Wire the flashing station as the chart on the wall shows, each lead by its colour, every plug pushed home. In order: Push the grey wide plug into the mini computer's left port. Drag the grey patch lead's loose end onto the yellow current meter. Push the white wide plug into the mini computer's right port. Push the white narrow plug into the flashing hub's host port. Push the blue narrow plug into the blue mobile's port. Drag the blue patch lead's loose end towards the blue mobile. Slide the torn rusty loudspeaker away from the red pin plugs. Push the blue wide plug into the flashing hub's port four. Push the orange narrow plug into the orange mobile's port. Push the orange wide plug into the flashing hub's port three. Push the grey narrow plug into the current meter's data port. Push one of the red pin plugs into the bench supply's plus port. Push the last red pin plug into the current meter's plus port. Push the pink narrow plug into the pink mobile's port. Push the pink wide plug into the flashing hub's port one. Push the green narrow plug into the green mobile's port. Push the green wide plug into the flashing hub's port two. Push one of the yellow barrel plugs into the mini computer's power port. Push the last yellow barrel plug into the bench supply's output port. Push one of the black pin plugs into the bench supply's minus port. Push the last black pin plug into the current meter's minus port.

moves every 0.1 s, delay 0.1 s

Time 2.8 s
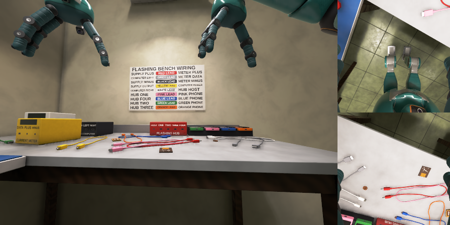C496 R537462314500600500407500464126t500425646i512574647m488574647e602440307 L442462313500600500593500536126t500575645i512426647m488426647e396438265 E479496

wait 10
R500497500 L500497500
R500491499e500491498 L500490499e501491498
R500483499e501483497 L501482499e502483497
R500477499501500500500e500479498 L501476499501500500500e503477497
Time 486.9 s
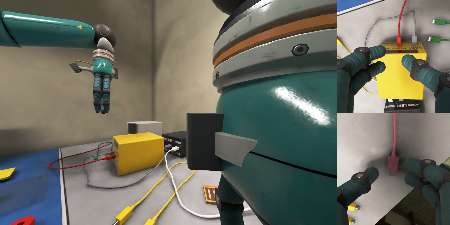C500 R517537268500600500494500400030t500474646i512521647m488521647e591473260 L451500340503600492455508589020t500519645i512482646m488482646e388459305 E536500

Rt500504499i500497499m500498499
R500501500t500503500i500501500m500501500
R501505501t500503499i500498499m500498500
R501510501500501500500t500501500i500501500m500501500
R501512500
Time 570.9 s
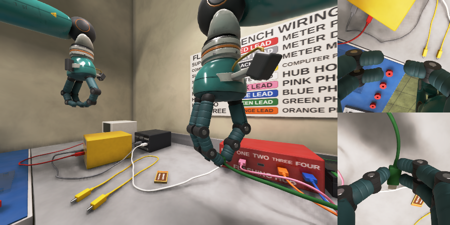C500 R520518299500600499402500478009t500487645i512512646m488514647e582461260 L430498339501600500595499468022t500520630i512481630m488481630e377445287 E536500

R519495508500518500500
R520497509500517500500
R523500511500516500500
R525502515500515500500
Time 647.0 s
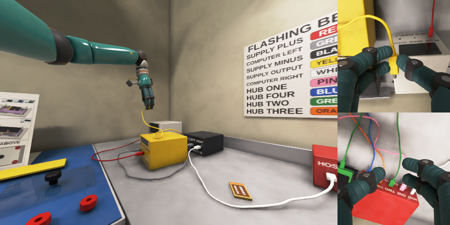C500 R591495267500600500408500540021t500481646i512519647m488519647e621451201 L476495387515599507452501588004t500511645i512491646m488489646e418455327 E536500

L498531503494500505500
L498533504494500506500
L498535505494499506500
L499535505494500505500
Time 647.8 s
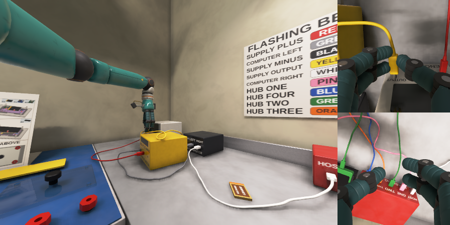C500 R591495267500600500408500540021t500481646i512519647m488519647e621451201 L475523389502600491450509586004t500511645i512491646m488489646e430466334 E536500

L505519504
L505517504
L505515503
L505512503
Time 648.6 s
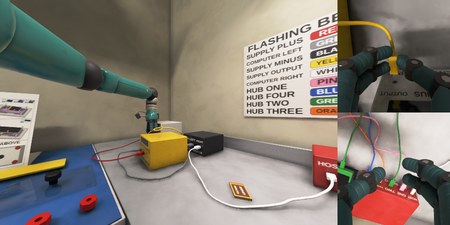C500 R591495267500600500408500540021t500481646i512519647m488519647e621451201 L479535392501600490450509586004t500511645i512491646m488489646e437472336 E536500

hold
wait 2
L502501501499499499500
L503503501
L503502501499500499500
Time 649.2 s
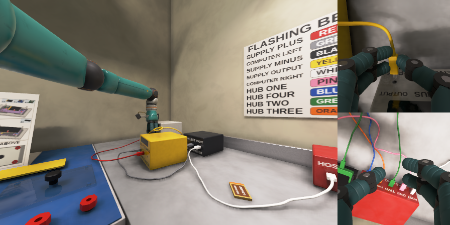C500 R591495267500600500408500540021t500481646i512519647m488519647e621451201 L479535393502599490450510586004t500511645i512491646m488489646e438473336 E536500

L503500502
hold
hold
hold
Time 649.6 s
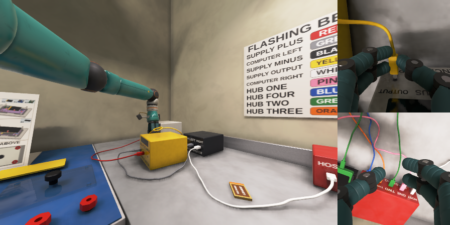C500 R591495267500600500408500540021t500481646i512519647m488519647e621451201 L480536393503599489450511586004t500511645i512491646m488489646e440473336 E536500

L500499499
L500498499
L500498500
L501499501
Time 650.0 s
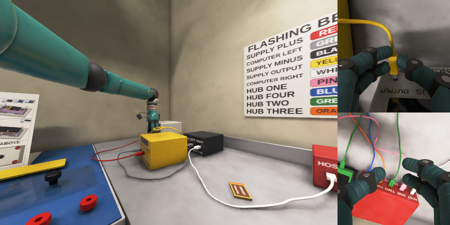C500 R591495267500600500408500540021t500481646i512519647m488519647e621451201 L480535393503599489450511586004t500511645i512491646m488489646e439473336 E536500

L502500501
L503500502
L503500502
L503500502
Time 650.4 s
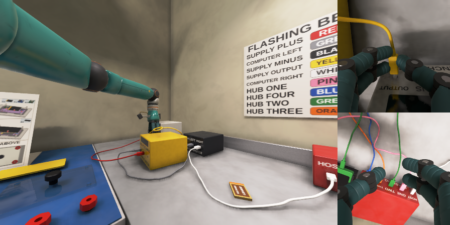C500 R591495267500600500408500540021t500481646i512519647m488519647e621451201 L481535394503599489450511586004t500511645i512491646m488489646e440473336 E536500

L503500502
L504500503
L504500503
L504500504
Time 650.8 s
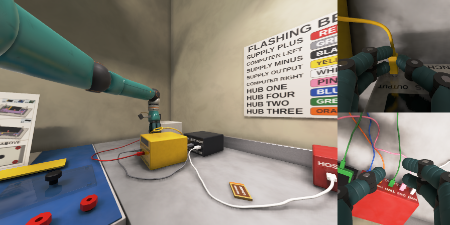C500 R591495267500600500408500540021t500481646i512519647m488519647e622451201 L482536394502599489450511586004t500511645i512491646m488489646e443474337 E536500

L504500504
L505500504
L505500504
hold
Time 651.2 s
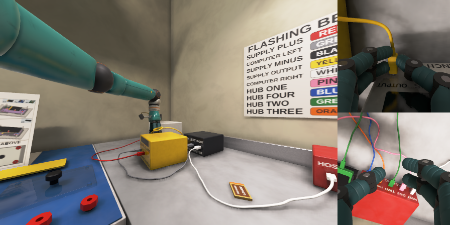C500 R591495267500600500408500540021t500481646i512519647m488519647e622451201 L482536395502599488450511586004t500511645i512491646m488488647e445474337 E536500

hold
hold
L504500503
hold
L504500504
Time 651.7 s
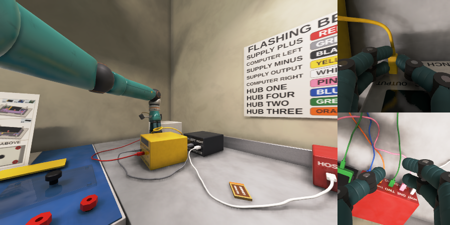C500 R591495267500600500408500540021t500481646i512519647m488519647e622451201 L483536395502599488450511586004t500511645i512491646m488488647e446474337 E536500

L504501504
L504501504
hold
hold
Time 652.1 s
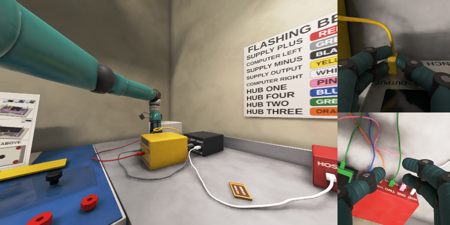C500 R591495267500600500408500540021t500481646i512519647m488519647e622451201 L483536396502599489450511586004t500510644i512490646m488488647e446474337 E536500

L505501504
L505501505
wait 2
L503501503
L500501501
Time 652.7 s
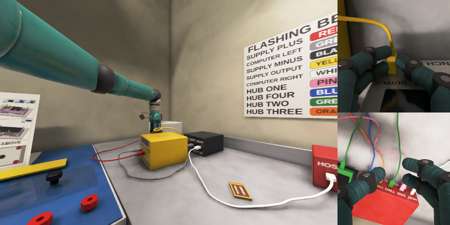C500 R591495267500600500408500540021t500481646i512519647m488519647e622451201 L483536396502599489450511586004t500510644i512490646m488488647e446474337 E536500

L499501499
L497501497
hold
L498500498t500485493i500512495m500514494
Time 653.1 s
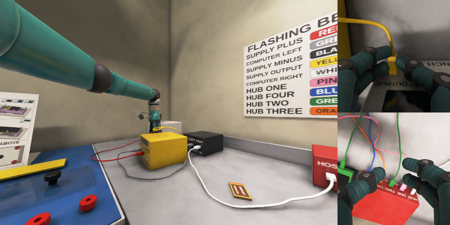C500 R591495267500600500408500540021t500481646i512519647m488519647e621451201 L482536395503599489450511586004t500510644i512490646m488488647e443474337 E536500

Lt500483491i500513494m500515493
hold
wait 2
L496500498
hold
